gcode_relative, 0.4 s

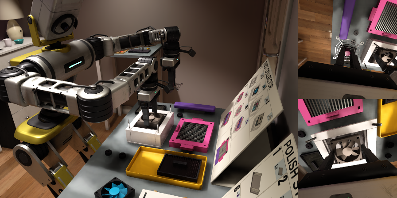R 381 51 875, 0 0 -100, 2 -100 0, 79. L 410 243 943, 0 0 -100, 1 -100 0, 16. Base. Camera 710 -734 1351, -35 83 -43, 93 36 -6

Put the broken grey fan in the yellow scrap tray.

T1 G91 G1 X-0.5 Y-0.9 Z6.0 A0.0 B0.0 C0.0 S73.5
T2 G91 G1 X0.0 Y0.0 Z0.0 A0.0 B0.0 C0.0 S10.5
